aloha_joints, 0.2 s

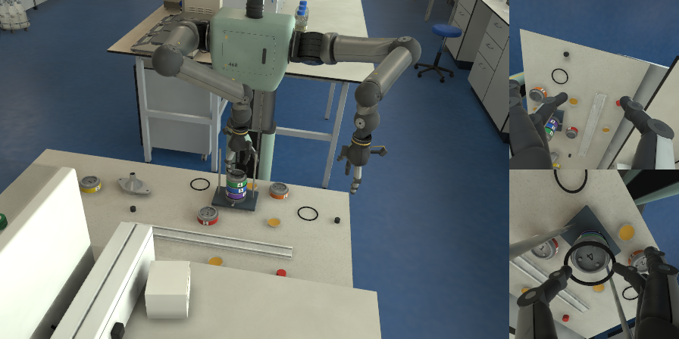R joints 96 1 -117 121 -63 -7 60, 309 19 180, -2 1 -100, -83 55 2, 61, tips 0 -43 145, 23 80 145, 0 35 146, -23 79 145. L joints 125 63 -132 103 -77 13 -45, 484 428 312, -2 -1 -100, 98 18 -2, 80, tips 0 49 145, 23 -102 129, 0 -48 146, -23 -103 129. Torso joints 881. Base. Camera 1697 246 1162, -81 -9 -58, -16 98 7
[2.175, 1.108, -2.301, 1.793, -1.350, 0.233, -0.779, 0.63, 0.000, 0.049, 0.145, 0.023, -0.102, 0.129, 0.000, -0.048, 0.146, -0.023, -0.103, 0.129, 1.680, 0.017, -2.042, 2.103, -1.091, -0.126, 1.043, 0.48, 0.000, -0.043, 0.145, 0.023, 0.080, 0.145, 0.000, 0.035, 0.146, -0.023, 0.079, 0.145, 0.881, 0.000, 0.000, 0.000]

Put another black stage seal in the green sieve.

[2.175, 1.108, -2.301, 1.793, -1.350, 0.233, -0.779, 0.63, 0.000, 0.049, 0.145, 0.023, -0.102, 0.129, 0.000, -0.049, 0.146, -0.023, -0.103, 0.128, 1.673, 0.018, -2.049, 2.100, -1.086, -0.137, 1.037, 0.37, 0.000, -0.035, 0.144, 0.023, 0.080, 0.145, 0.000, 0.020, 0.143, -0.023, 0.079, 0.145, 0.881, 0.000, 0.000, 0.000]
